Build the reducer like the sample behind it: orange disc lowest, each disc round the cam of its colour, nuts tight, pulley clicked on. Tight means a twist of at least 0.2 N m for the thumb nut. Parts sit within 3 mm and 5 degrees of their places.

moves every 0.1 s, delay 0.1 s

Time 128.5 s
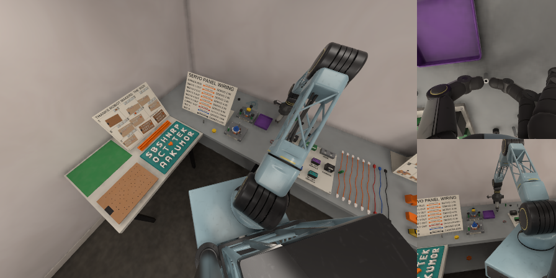C556 R642712437500600500569499572006t500484658i530625657m500513660r470624657e603562363

Rt500504500m500495500
Rt500501498i500499501m500496497r500499501
Rt500503497i500493506m500493495r500496504
R500499500t500505496m500490493r500493506
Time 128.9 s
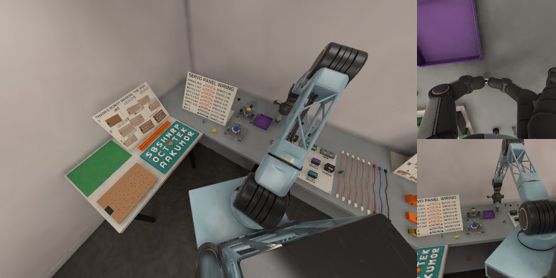C556 R642712437500600500569499572004t500485659i530624657m500512662r470624657e603562363

R499492499i500492506r500492506
R495484498t500507496i500492506m500490495r500492506
R484479496499499500500i500492506r500492506
R471477493499498500500i500492505r500492505
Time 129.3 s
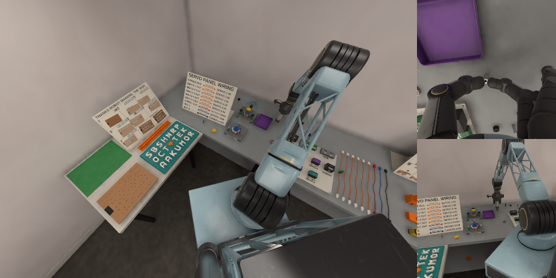C556 R640708437500600500569499572004t500484659i530614665m500512660r470615665e600557361

R458478490500497500500i500492505r500492505
R449479488500497500500i500492505m500490494r500492505
R445482487499497500500i500492505r500492505
R443485487499496501500i500492504r500492505
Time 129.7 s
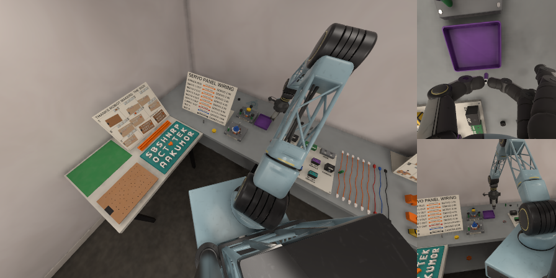C556 R621698432501600501566499575004t500484659i530604672m500512661r470605671e588544357

R443487486499496501500r500492504
R443488486500497500500e473478490
R443489486500497500500i500497501r500496502
R443490486499496501500
